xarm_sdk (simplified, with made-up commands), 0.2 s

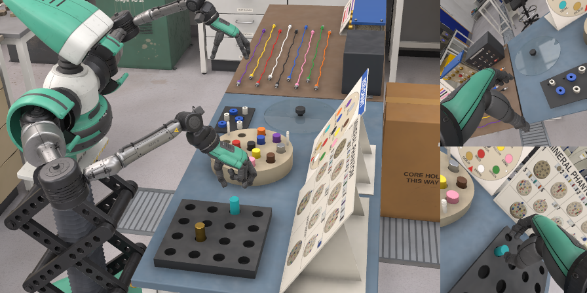R 565 -212 109, 0 0 -100, 98 20 0, 37, tips 15 21 124, 23 73 125, 7 73 125, -10 41 66, -21 39 59. L 429 444 182, 0 0 -100, -99 -13 0, 96, tips 15 12 123, 21 -106 124, 4 -106 125, -13 -107 122, -28 -104 102. Base. Camera 849 -1540 1039, -20 83 -52, 98 20 -5
right.set_servo_cartesian([565.1, -212.4, 109.2, 180.0, -0.1, 101.5])
right.set_gripper_position(325)
right.move_thumb(15.0, 21.2, 123.9)
right.move_index(23.4, 72.7, 125.0)
right.move_middle(6.5, 73.2, 124.9)
right.move_ring(-9.9, 40.6, 66.1)
right.move_little(-21.2, 39.5, 59.1)
left.set_servo_cartesian([429.0, 444.0, 181.9, 179.9, -0.1, -82.4])
left.set_gripper_position(850)
left.move_thumb(15.0, 12.0, 123.1)
left.move_index(21.1, -105.7, 124.2)
left.move_middle(4.0, -106.2, 125.3)
left.move_ring(-12.5, -106.9, 121.5)
left.move_little(-28.1, -104.4, 102.2)
base.move(0.0, 0.0, 0.0)

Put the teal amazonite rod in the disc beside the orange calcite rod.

right.set_servo_cartesian([563.1, -220.4, 87.8, 180.1, 0.0, 101.5])
right.move_thumb(15.5, 21.8, 123.9)
right.move_index(23.4, 72.8, 124.9)
right.move_middle(6.5, 72.4, 124.8)
right.move_ring(-9.9, 40.6, 66.2)
right.move_little(-21.8, 39.6, 58.6)
left.set_servo_cartesian([429.3, 444.5, 181.6, 179.9, -0.1, -82.4])
base.move(0.0, 0.1, 0.0)
